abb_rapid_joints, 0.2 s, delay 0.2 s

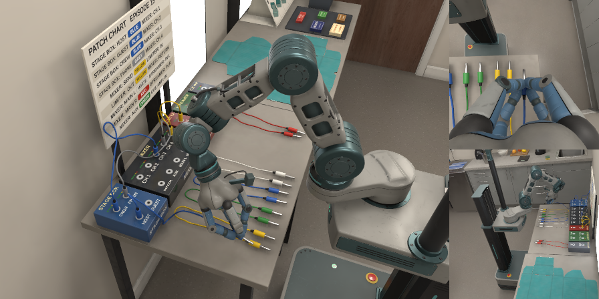R joints -33 18 23 115 -45 64 10, 377 279 938, -52 17 -84, 66 70 -27, 7, tips 0 -7 157, 11 0 158, 0 18 157, -18 0 157. Torso joints 589. Base. Camera 215 845 1758, 24 -69 -68, -94 -35 2
MoveAbsJ [-33.4,17.7,23.0,114.6,-44.6,64.1,10.4], vmax, fine, tool0;
g_MoveTo 6.9;
Set_thumb [0.0,-7.5,157.3];
Set_index [11.1,0.0,157.8];
Set_middle [0.0,18.4,156.7];
Set_ring [-18.4,0.0,156.7];
Set_torso [588.7];
Set_base [0.0,0.0,0.0];

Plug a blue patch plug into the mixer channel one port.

MoveAbsJ [-30.7,18.8,12.2,115.9,-43.6,61.3,6.1], vmax, fine, tool0;
g_MoveTo 0.0;
Set_thumb [0.0,0.1,153.0];
Set_index [-2.2,0.0,150.5];
Set_middle [0.0,7.9,151.4];
Set_ring [-7.9,0.0,151.4];
Set_base [0.2,0.0,0.0];
